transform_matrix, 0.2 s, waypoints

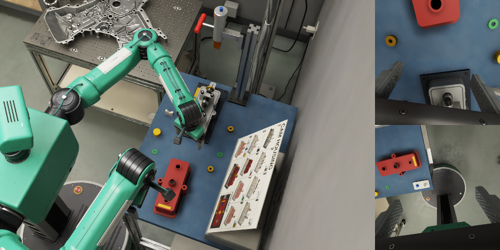R 501 -18 523, 0 0 -100, 0 -100 0, 110. L 500 374 151, 0 1 -100, -95 31 0, 101. Base. Camera 747 -351 1672, -16 45 -88, 94 34 1
right matrix: 1.000 0.000 -0.003 0.501 0.000 -1.000 -0.002 -0.018 -0.003 0.002 -1.000 0.523; gripper: 0.110
left matrix: -0.313 -0.950 -0.001 0.500 -0.950 0.313 0.006 0.374 -0.006 0.003 -1.000 0.151; gripper: 0.101
base: 0.000 0.000 0.000

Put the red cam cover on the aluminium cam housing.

right matrix: 1.000 0.000 -0.001 0.500 0.000 -1.000 -0.001 -0.018 -0.001 0.001 -1.000 0.524
left matrix: -0.063 -0.998 -0.003 0.494 -0.998 0.063 0.006 0.273 -0.006 0.004 -1.000 0.141
base: 0.001 0.000 0.000
